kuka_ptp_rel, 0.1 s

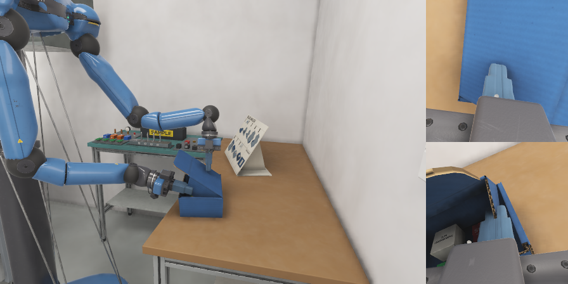R joints -34 -5 84 -84 -38 105, 552 -61 100, 97 -9 -21, -13 -97 -21, 2. L joints -8 32 70 15 -100 -78, 616 78 135, 0 -26 -97, -100 -1 0, 0. Torso joints 793. Base. Camera 636 -928 507, 0 97 -25, 100 1 3

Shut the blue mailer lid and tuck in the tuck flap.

R: PTP_REL {A1 0.23, A2 -0.41, A3 0.70, A4 0.74, A5 0.63, A6 -1.89}
R: GRIP(21.2)
L: PTP_REL {A1 0.01, A2 -0.07, A3 0.16, A4 0.01, A5 -0.07, A6 0.01}
L: GRIP(1.9)
